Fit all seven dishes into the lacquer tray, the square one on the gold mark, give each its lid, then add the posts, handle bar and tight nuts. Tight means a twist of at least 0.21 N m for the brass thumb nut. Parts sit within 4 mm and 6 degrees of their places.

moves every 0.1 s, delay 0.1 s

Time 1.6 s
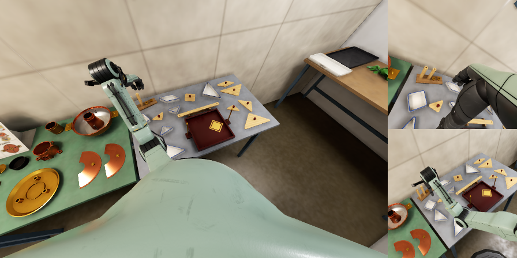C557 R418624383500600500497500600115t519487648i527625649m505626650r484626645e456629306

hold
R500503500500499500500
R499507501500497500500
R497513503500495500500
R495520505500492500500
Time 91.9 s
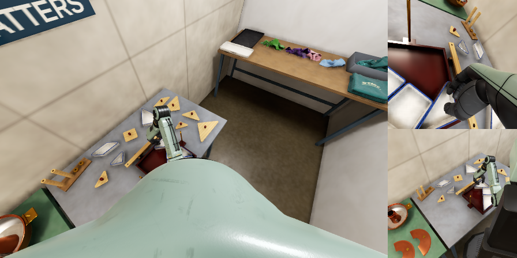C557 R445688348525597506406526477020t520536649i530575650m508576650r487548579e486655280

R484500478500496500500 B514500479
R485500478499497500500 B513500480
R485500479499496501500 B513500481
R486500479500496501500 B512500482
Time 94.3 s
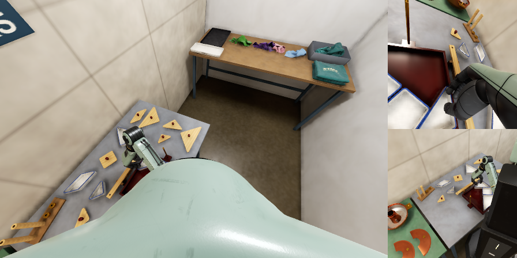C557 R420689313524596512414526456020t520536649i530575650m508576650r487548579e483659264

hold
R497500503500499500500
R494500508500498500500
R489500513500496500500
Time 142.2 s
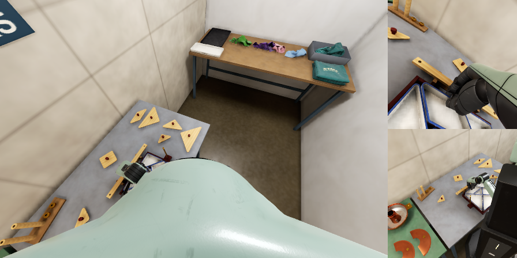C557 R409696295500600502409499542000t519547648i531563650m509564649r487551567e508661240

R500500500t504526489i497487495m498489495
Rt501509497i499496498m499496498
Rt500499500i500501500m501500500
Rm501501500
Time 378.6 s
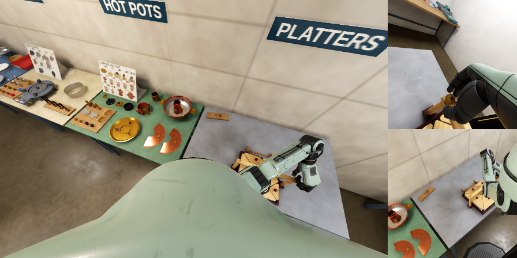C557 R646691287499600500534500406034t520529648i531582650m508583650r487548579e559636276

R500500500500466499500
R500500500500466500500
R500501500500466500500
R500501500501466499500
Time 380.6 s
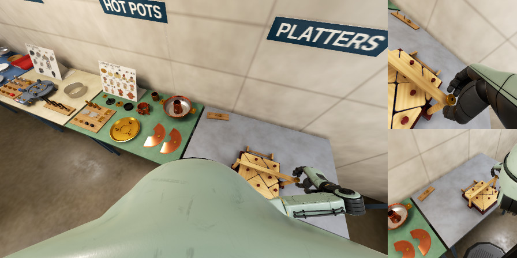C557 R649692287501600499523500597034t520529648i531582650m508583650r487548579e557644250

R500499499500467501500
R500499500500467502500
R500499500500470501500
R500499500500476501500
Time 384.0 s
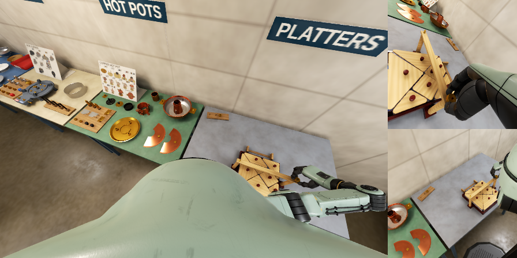C557 R649691288500600500466501594017t519538648i531573650m508575650r487552568e578624253

R500499499501524500500
R500499499500524500500
R500499499500524500500
R500499499500523499500
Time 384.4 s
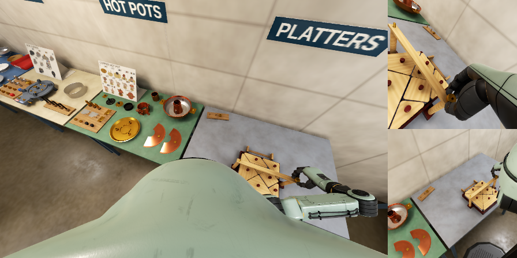C557 R649691287499600500502500600017t519538648i531573650m508575650r487552568e567636250

R500499499500523499500
R500499499500523500500
R500500499500524500500
R499500499499524499500
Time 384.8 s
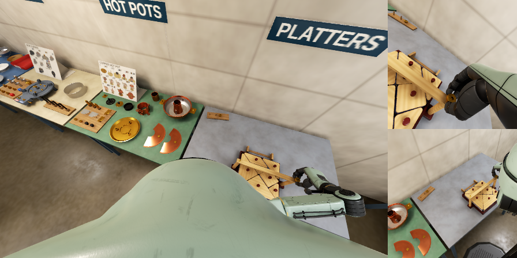C557 R649691286500600500532500595017t519538648i531573650m508575650r487552568e557644249

R499499499499523499500
R499499500500523500500
R499499500500523500500
R499499500499523500500t504524492
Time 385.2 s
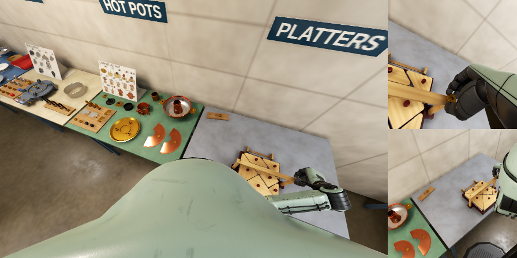C557 R648691286500600500567500574017t519538648i531573650m508575650r487552568e547650251

R499499500499523500500
R499499500500523499500
R499499500500523499500
R499499499499524500500
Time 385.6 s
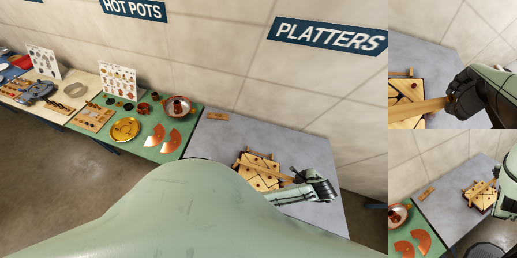C557 R648691286500600500589500546017t519538648i531573650m508575650r487552568e540653253

R498499499499524500500
R498499500499523500500
R498499500500523500500
R499499500500523500500
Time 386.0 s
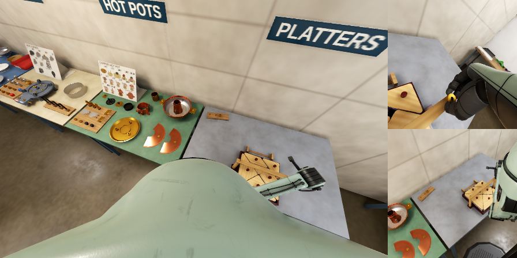C557 R647691286500600500599500512017t519538648i532573650m508575650r487552568e537654256

R499499500499523501500
R498499500499524501500
R498499500499523500500t505524492i497484495m500488496
R498499499499518500500
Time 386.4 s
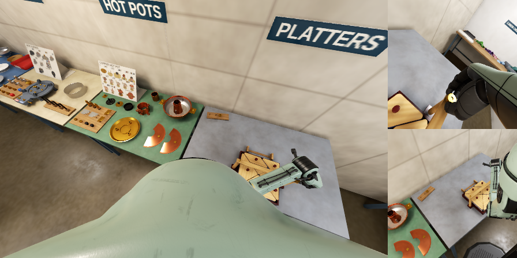C557 R646691286500600500597500476017t519538648i532573650m508575650r487552568e538653260

R498499499500513501500
R498499500500507501500
hold
hold
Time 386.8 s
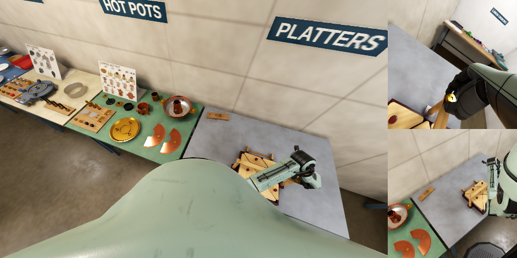C557 R646691286501600500592500460017t521538648i532574651m508575650r487552568e539652263

R498499500500505501500
R498499500500511501500i496483494m499488495
R498499500500517501500
R499499501500522501500
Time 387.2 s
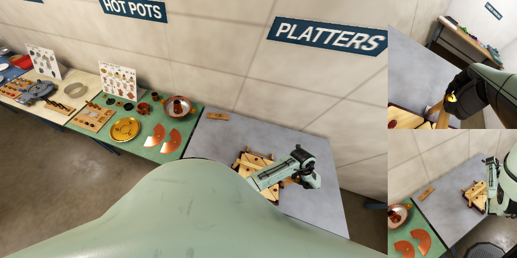C557 R646691286500600500586500450017t521538648i532574651m508575650r487552568e541651264

R499499501499524501500
R499499501499524501500
R499499501500525501500
R499499501500525501500
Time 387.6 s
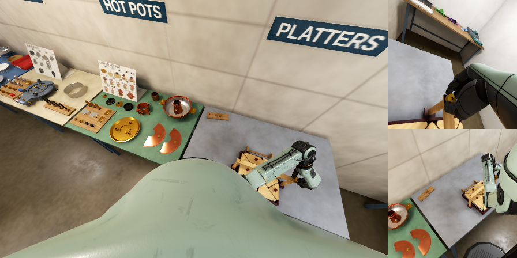C557 R646691287500600500563500422017t521538648i532573651m508574650r487552568e548646270

R498499501500524501500
R498499501500524501500
R499500500500525501500
R499500500500525501500
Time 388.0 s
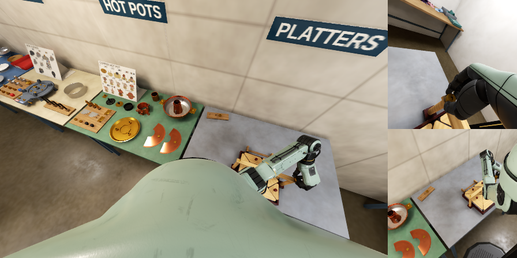C557 R645691288500600500529500404017t521538648i532574651m508574650r487552568e557639276

R499499500500525501500
R499499500500524501500
R499499500501519500500
R499499500501513500500
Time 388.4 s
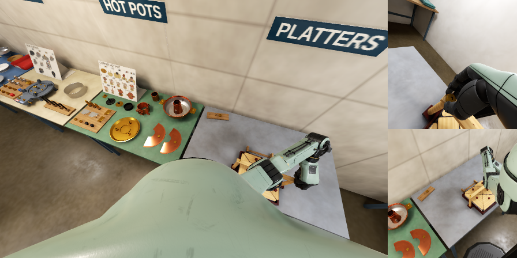C557 R646691288500600500493500400017t521538649i532573651m508574650r487552568e568627280

R498499500500507501500t502524492i496483493m500490496
hold
hold
R498499500501500500500
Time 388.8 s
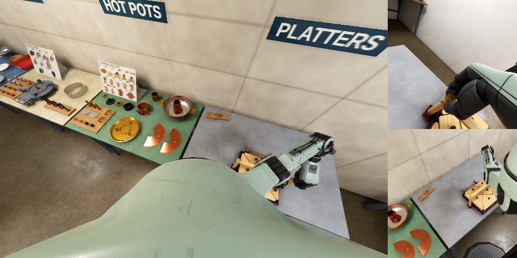C557 R645691288499600500484499401017t521538649i531573650m508574650r487552568e572622282

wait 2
Rt501522493i497485495m500492497r500500499
Rt500517495i498487496m500494498
Rt500513496i498489496m500496498
Rt500511497i498490497m500497499
Rt499509497i498492497
Rt499508498m500498499
Rt499506498i499495498
Rt500502500i499498500m500499500
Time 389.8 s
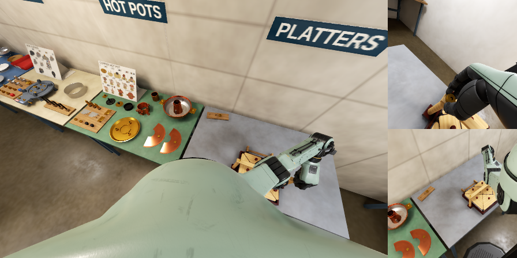C557 R646691288500600500483500401019t521536649i532574650m508575650r487552567e572622281

Rt501500500i500500501m500501500
Rt500499500i500501500
Rm500501500
Rt499499500i500500499m500501500
Rt499497500i500502500m500503500
Rt499494500i499508500m500506500r500498504
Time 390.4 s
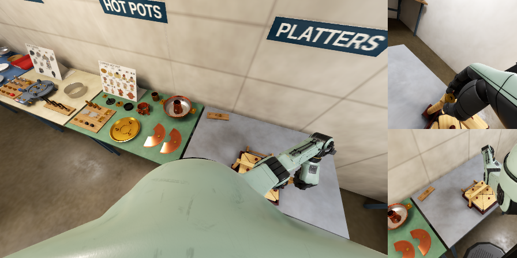C557 R645691288500600500483500401022t521535649i532576651m508576650r487552567e572622281

R500499500i499509499m500506500r500497507
Rt499497500i499505499r500498509
Rt499500500i500500499r500499507
R500500500r500500505
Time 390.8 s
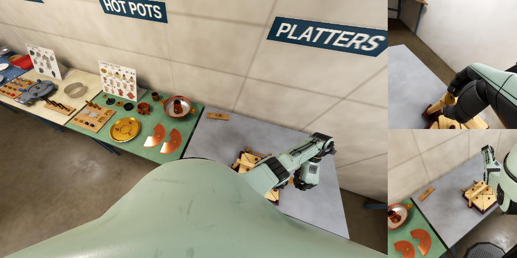C557 R646691288500600500484500401035t520529649i531584650m508582650r487549572e572622281

Ri500499500
Rr500500502
hold
hold
R500500499500496500500
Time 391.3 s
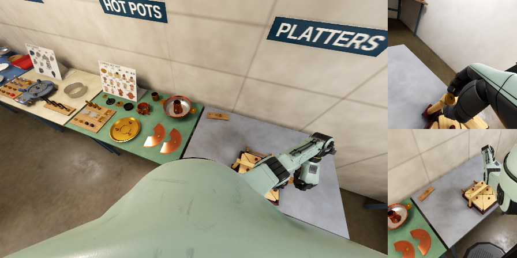C557 R646691288500600500484500401034t520530649i531583650m508583650r487549579e572622281

R500501497500491500500
R499501498500486500500
R499500499500481499500
R500500500500474499500
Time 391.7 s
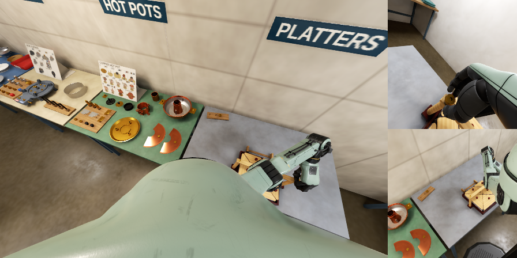C557 R645691287499600501500501400034t520530649i531583650m508583650r487549579e568627280

R499500500500469500500
R500500500500467500500
R500501500500466499500
R500501500500466499500
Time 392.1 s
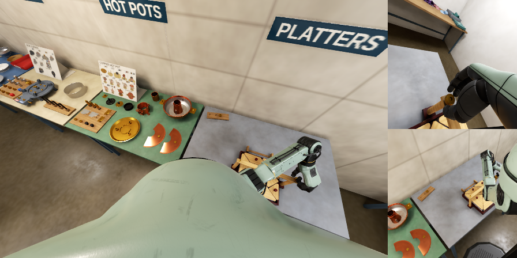C557 R646691287499600500545501411034t520530649i531583650m508583650r487549579e556640274

R500501500500466499500
R500500500500466499500
R500500500500466500500
R500500500501466500500
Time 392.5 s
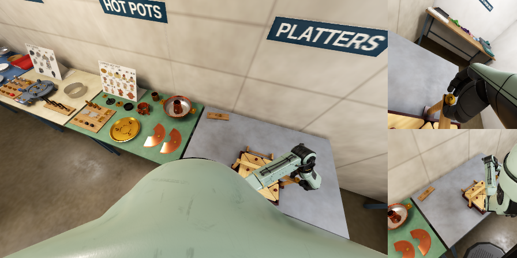C557 R646691286499600499584500446034t520530649i531583650m508583650r487549579e544649266

R500501500501467499500
R500501500501467499500
R500500500501467500500
R500500500501468500500
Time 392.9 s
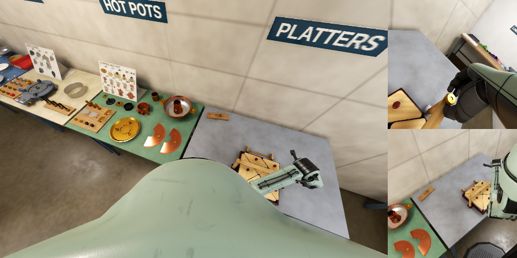C557 R647692286500600499600500494034t520530649i531583650m508583650r487549579e538653259

R500501500501468500500
R501501501501468500500
R501500501501468501500
R500500500501467501500
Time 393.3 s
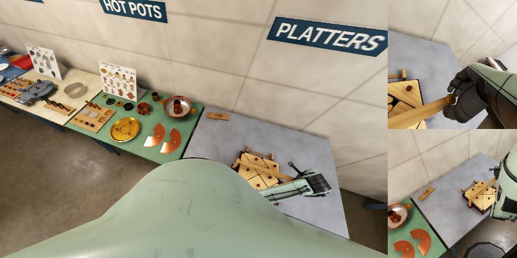C557 R648692286501600499591500542034t519530649i531583650m508583650r487549579e539654254

R500500500501466501500
R500499499501466501500
R500499499501466501500
R500500500501466501500
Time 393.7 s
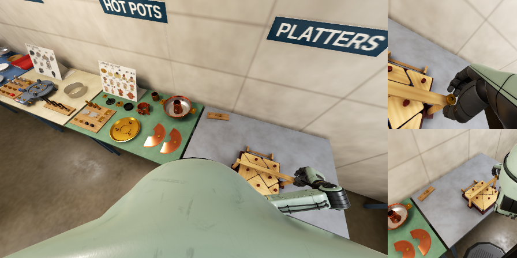C557 R648692287501600499558500581034t519530649i531583650m508583650r487549579e547650251

R501500500501466501500
R501500500500466501500
R501499500500466501500
R500499500500467502500
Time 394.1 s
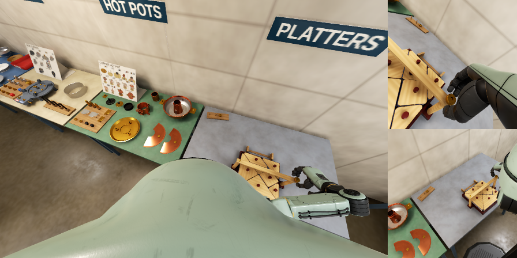C557 R649692287501600499510501600034t519530649i531583650m508583650r487549579e561641250

R500498500500468501500
R500498500500471501500
R499499500500475501500
R499499499500481500500
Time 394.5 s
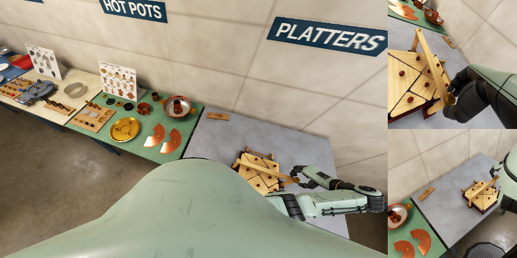C557 R649692288500600500464500593034t519530649i531583650m508583650r487549579e576627252

R500499499500488500500
R500499499500493500500
R500499499
hold
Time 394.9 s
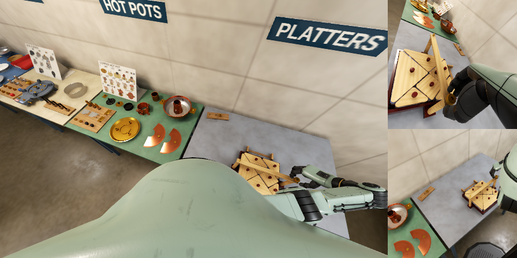C557 R649691288501600500449500586034t519530649i531583650m508583650r487549579e583618254

hold
Rt500501499m500498499
Rt500505499i500497500m500495499
Rt500505500i500496500m500494500
Ri500496500
Rt500503500i500496500m500499500
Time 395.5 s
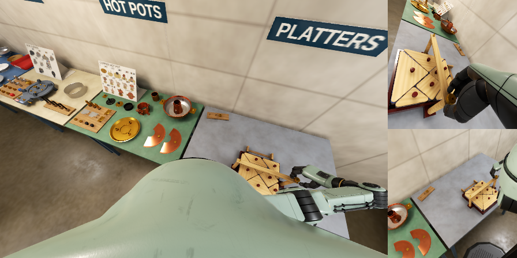C557 R649691288501600500449500586027t520533648i531581650m508579650r487549579e583618254

Rt500504500i500496500m500501499
Ri500496500
Rt500499500i500496500
Rt500504499i499498500m500498500
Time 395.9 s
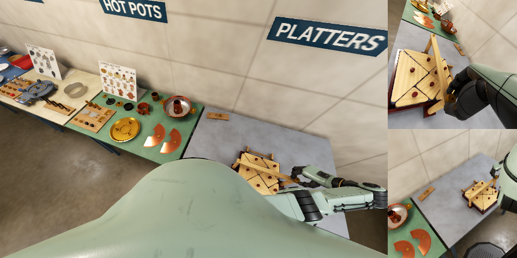C557 R649691288501600500449500586022t520536649i531576650m508579649r487549579e583618254

Rt501514496i499494498m500493498r500500497
Rt502523492i498490496m499489496
Rt502525492i498489496m499489496r500500496
Rt502520494i499491497m499491497r500500497
Rt501516496i499492498m500493498r500500497
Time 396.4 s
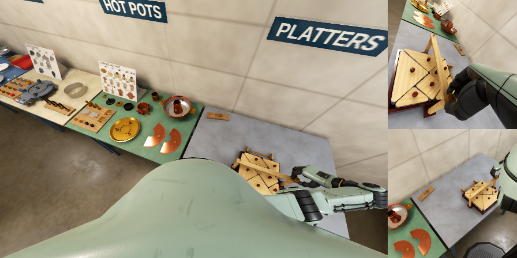C557 R649692288501600500449500586018t520539648i530575649m508577649r487549576e583618254

Rr500500497
Rt501516495r500500497
Rr500501497
Rr500501497
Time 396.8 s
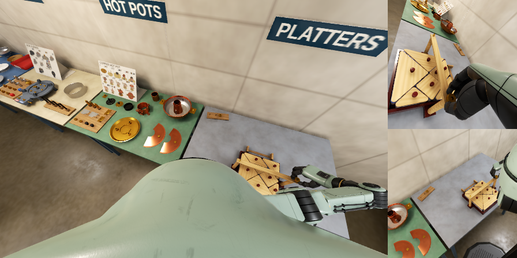C557 R649691288501600500449500586018t520538648i531575650m508577649r487549572e583618254

hold
Rr500501497
R499500500500503500500
R499501500500508500500
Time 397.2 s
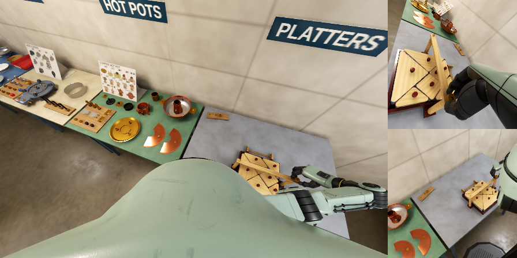C557 R649691288501600500450500586018t520538648i531575650m508577649r487550568e583618254

R500501500500514500500
R500501500500519500500t502517494m500492497r499501500
R500501500500523500500t502519494i498490497m500491497
R500500500500524500500t503522493i498489497m500490496
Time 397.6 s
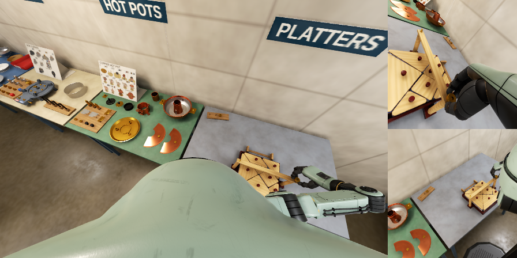C557 R649692287500600500471500596018t519539648i531575650m508577649r486551567e577626252

R500500500500524500500t503523492i498488496m499489496
R500500501500524500500
R500500500500524500500
R500500500500523500500
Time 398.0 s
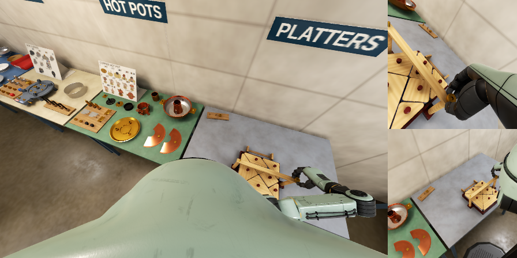C557 R649691287500600500507500600017t519539648i531574650m507576649r486552567e566637250

R500500500500523499500
R500500500500523499500
R500500500500524500500
R500500500500523500500
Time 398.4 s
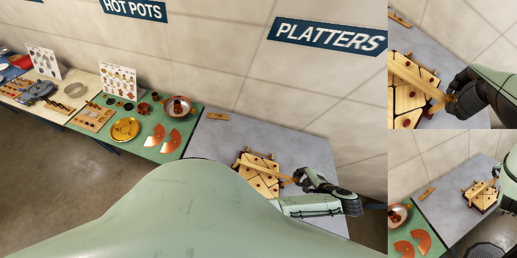C557 R649691286500600500542500591017t519539648i531574650m507576649r486552567e555645250

R500500500500523500500
R500500500499523500500
R500500500499523499500t504520493i498490496m500491496
R499500500500524499500t504522492i497488496m500490496
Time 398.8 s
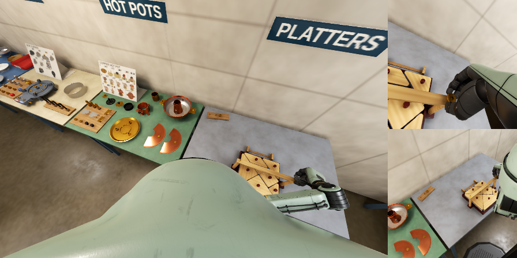C557 R648692286500600500571500571017t519539648i531574650m507576649r486552567e547650251

R499500500500524500500
R500501500500523500500
R500500500499523500500
R500500500499523500500
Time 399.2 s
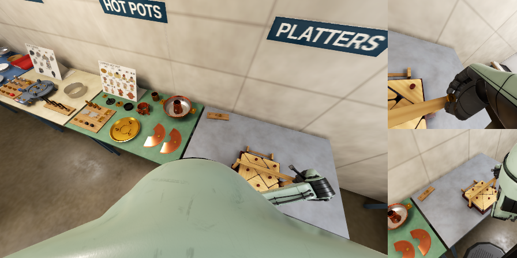C557 R647692286500600500591500541017t520539648i531575650m507576649r486552567e540653253

R500501500500523500500
R500500500500523500500
R500500500499524500500
R500501500499524500500
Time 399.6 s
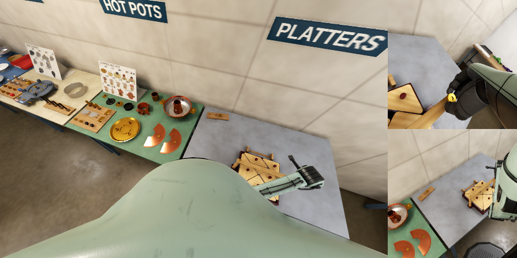C557 R647692286500600500600500506017t520539648i531575650m507576649r486552567e537654256

R500501499500523500500
R500500499500523500500
R500500499499520501500
R500500499499515501500
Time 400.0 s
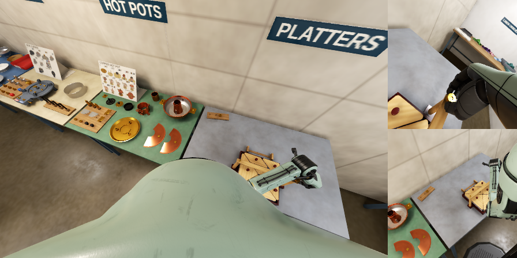C557 R646692286500600500596500471017t520539648i531575650m507576649r486552567e538653260

R499500499500509500500
R499500499500504500500
Rt501522493
hold
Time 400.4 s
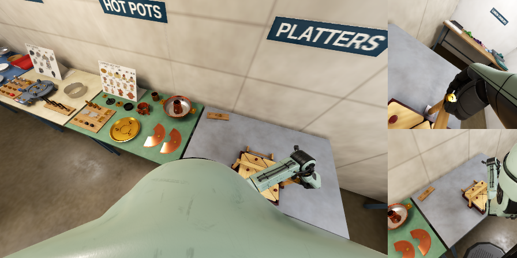C557 R646692286500600500592500460017t520539648i531575650m507575649r486552567e540652263

hold
R499500499500503501500
R500501499500508501500
R500501500500514500500
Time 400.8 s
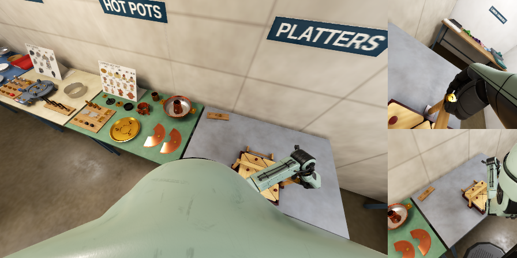C557 R646692286500600500590500456017t520539648i531575650m507575649r486552567e540652263

R500500500500520500500
R499500499500524501500t502518494i498489497m501492497
R499500500500525501500t501516495i499490497m501494497
R499500500500524500500t501518494i498489496m500492497
